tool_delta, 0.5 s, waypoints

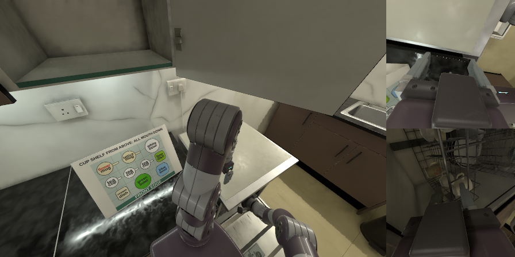R 275 873 382, -44 50 75, 25 87 -43, 43. L 131 583 349, 0 100 0, 50 0 -87, 94. Base. Head 60 40. Camera 1553, 0 64 76, 100 0 0

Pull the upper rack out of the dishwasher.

R500502506500502500500 L500500500 B500500500 E500500
